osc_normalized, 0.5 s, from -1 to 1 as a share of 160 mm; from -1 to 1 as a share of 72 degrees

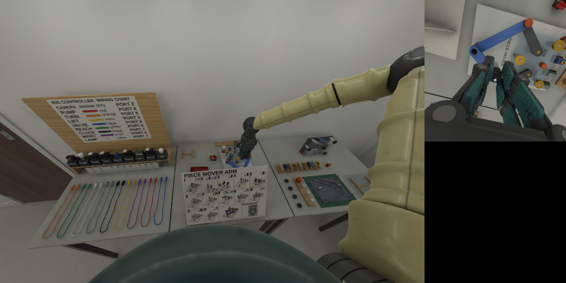R 663 -251 168, 1 0 -100, 100 4 1, 16. Base. Head -5 45. Camera 131 -8 837, 70 -6 -71, -9 -100 0

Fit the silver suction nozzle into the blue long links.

[-0.281, 0.023, -0.030, 0.000, 0.000, 0.000, 1.00, 0.000, 0.000, 0.000, 0.000, 0.000]
